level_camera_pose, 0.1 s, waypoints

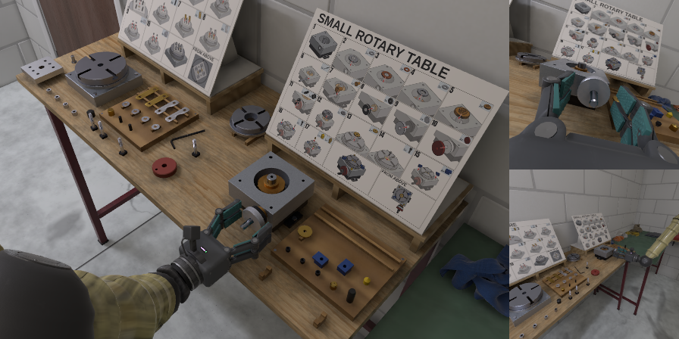R -9 730 569, 70 1 71, 71 0 -70, 73. Base. Camera 1650, 0 71 70, 100 0 0
R498682392570501571571500430073 B500500500

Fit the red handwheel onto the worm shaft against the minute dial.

R495681390570502571571500430073
